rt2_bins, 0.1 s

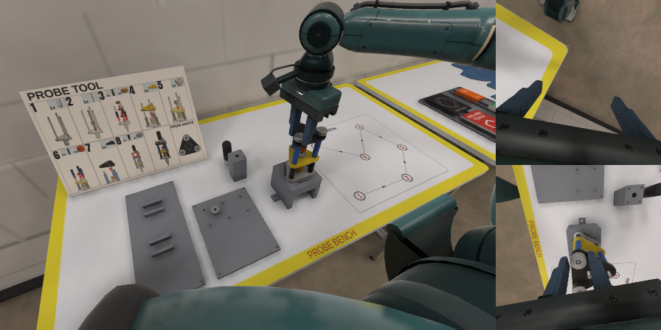R 414 -314 1038, 0 0 -100, 99 15 0, 30. L 278 360 967, 0 -1 -100, -29 96 -1, 110. Base. Head -26 46. Camera 102 -35 1354, 63 -30 -72, -43 -90 0

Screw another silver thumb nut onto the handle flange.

0 128 128 128 128 128 166 185 128 128 128 128 128 128 0 128 128 128 128 128
